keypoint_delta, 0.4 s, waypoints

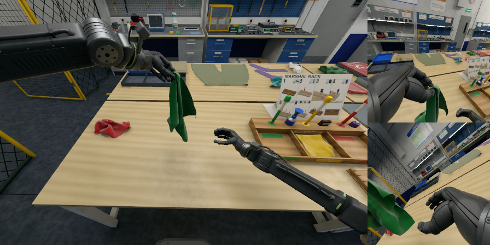R 144 465 376, -97 17 18, 18 0 98, 40, tips 13 13 104, 18 66 105, 3 65 105, -11 66 102, -23 68 92. L -35 198 408, 71 71 -1, -1 0 -100, 0, tips 13 -37 103, 18 -47 105, 3 -47 104, -11 -43 102, -23 -45 92. Base. Head 0 45. Camera 636, 0 71 71, 100 0 0

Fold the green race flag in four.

Rt500499500i500500500m500500500r500500500l500500500 L500500500t501494498i499504499m500500500l500499500 B500500500
